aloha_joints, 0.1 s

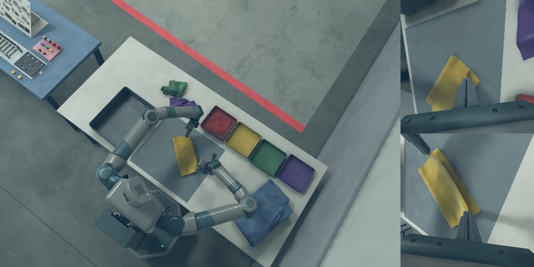R joints 88 44 -110 117 95 -51 60, 491 -117 846, -11 40 -91, 10 -91 -41, 2. L joints 89 9 -116 53 121 -88 136, 652 90 846, -42 1 -91, 90 12 -42, 2. Torso joints 699. Base. Camera 30 -339 2976, 30 16 -94, 58 -81 5
[1.561, 0.156, -2.020, 0.932, 2.119, -1.544, 2.367, 0.01, 1.544, 0.776, -1.919, 2.038, 1.656, -0.898, 1.039, 0.01, 0.699, 0.000, 0.000, 0.000]

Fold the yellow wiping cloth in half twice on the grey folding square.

[1.537, 0.120, -2.029, 0.866, 2.113, -1.557, 2.375, 0.04, 1.516, 0.777, -1.917, 2.005, 1.676, -0.887, 1.021, 0.02, 0.699, 0.000, 0.000, 0.000]
